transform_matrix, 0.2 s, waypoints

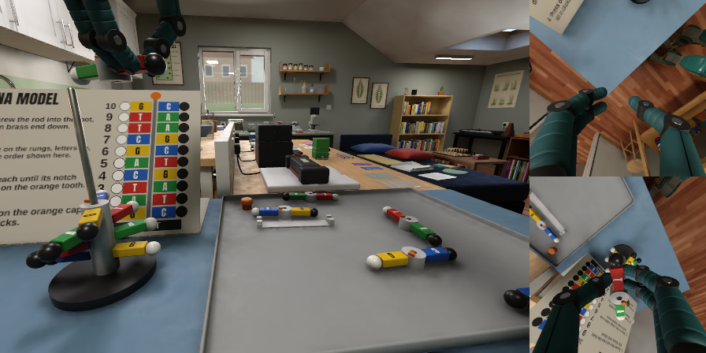R 469 -24 270, 11 9 -99, -64 77 0, 11, tips 0 -15 144, 12 13 146, -12 14 146. L 464 332 292, 0 1 -100, -91 -42 0, 30, tips 0 24 145, 12 -23 147, -12 -23 147. Base. Head -24 15. Camera 190 -38 216, 88 -39 -26, -40 -91 0
right matrix: -0.759 -0.643 0.107 0.469 -0.636 0.766 0.094 -0.024 -0.142 0.003 -0.990 0.270; gripper: 0.011; thumb: 0.000 -0.015 0.144; index: 0.012 0.013 0.146; middle: -0.012 0.014 0.146
left matrix: 0.420 -0.908 -0.004 0.464 -0.908 -0.420 0.005 0.332 -0.007 0.001 -1.000 0.292; gripper: 0.030; thumb: 0.000 0.024 0.145; index: 0.012 -0.023 0.147; middle: -0.012 -0.023 0.147
base: 0.000 0.000 0.000
head: -0.416 0.262

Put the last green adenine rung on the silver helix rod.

right matrix: -0.771 -0.629 0.098 0.494 -0.617 0.776 0.127 0.017 -0.156 0.038 -0.987 0.272; gripper: 0.000; thumb: 0.000 0.008 0.133; index: 0.012 -0.005 0.138; middle: -0.012 -0.004 0.138
left matrix: 0.422 -0.906 -0.008 0.464 -0.906 -0.422 0.007 0.333 -0.009 0.004 -1.000 0.291
